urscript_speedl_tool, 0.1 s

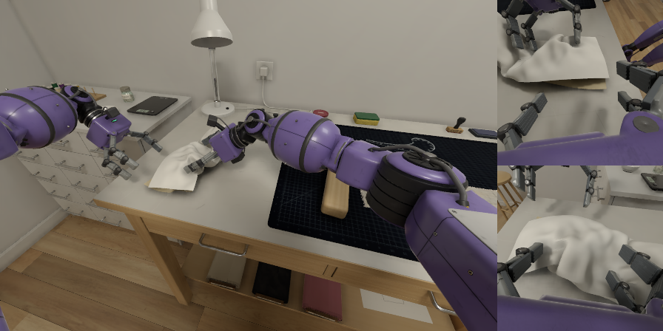R -163 392 522, -79 58 19, 31 11 94, 128. L -308 378 494, 72 66 -23, -20 -12 -97, 128. Camera 429, 0 63 78, 100 0 0

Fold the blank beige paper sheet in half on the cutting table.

speedl(in_tool([0.000, 0.000, 0.000, 0.00, 0.00, 0.00]), a=5) # right
rq_move(0) # right
speedl(in_tool([0.121, -0.025, -0.052, -0.03, -0.10, -0.05]), a=5) # left
rq_move(1) # left
